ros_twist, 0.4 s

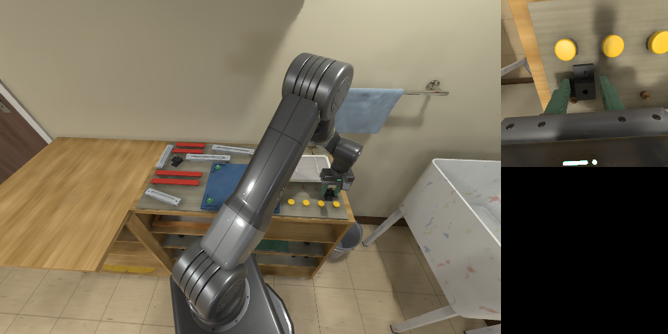R 251 -520 816, 0 0 -100, 41 91 0, 42. Base. Camera -95 -33 1486, 65 -25 -72, -37 -93 0

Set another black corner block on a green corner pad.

twist: {linear: {x: 0.000, y: 0.000, z: -0.009}, angular: {x: 0.00, y: -0.02, z: 0.00}}
gripper: {position: 0.002}
cmd_vel: {linear: {x: 0.000, y: 0.000}, angular: {z: 0.000}}
